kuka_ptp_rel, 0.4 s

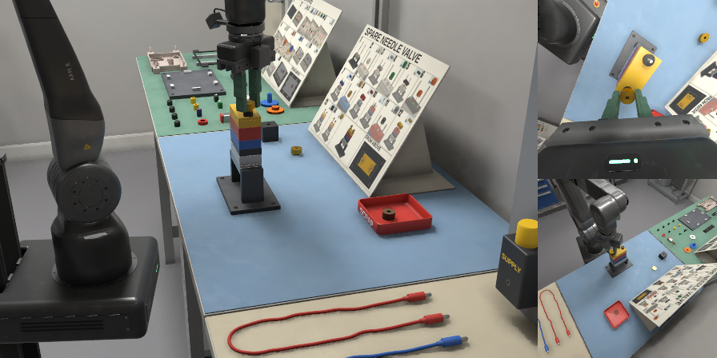R joints -23 1 94 0 85 66, 372 64 209, 1 1 -100, 68 74 1, 26. Torso joints 380. Base. Camera 363 -1150 598, 3 91 -41, 100 -4 -1

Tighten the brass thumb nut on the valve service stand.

PTP_REL {A1 -0.38, A2 0.02, A3 0.10, A4 -0.54, A5 0.06, A6 34.98}
GRIP(23.6)
